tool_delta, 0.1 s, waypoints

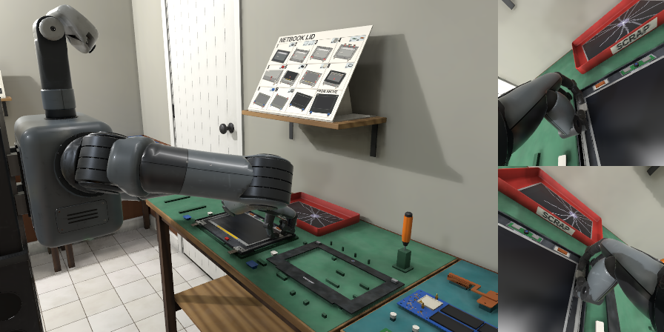R 91 496 1032, 3 100 2, 91 -3 42, 4, tips 16 30 108, 25 57 109, 6 45 63, -14 43 56. L -56 496 1244, 2 100 3, -71 3 -70, 3, tips 17 -31 108, 25 -58 110, 6 -45 63, -14 -43 57. Base. Camera 502, 0 25 97, 100 2 0

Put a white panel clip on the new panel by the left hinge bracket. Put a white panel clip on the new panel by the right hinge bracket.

R500500500500500500504t500496500i500504500m500500500r500500500 L500500500500500501504t500504500i500496500m500500500r500500500 B500500500
